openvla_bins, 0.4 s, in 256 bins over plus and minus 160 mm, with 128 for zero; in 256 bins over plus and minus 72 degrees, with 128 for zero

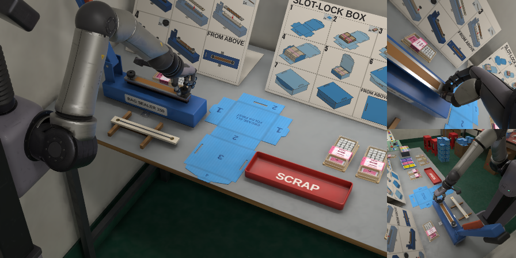R -30 -112 1841, 3 75 67, 63 -53 57, 17, tips 14 24 104, 18 54 105, 2 52 105, -9 34 50. Camera 1239, -3 -75 -67

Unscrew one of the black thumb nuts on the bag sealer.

126 128 129 126 89 93 4 127 128 128 128 128 128 128 128 128 128 129 126
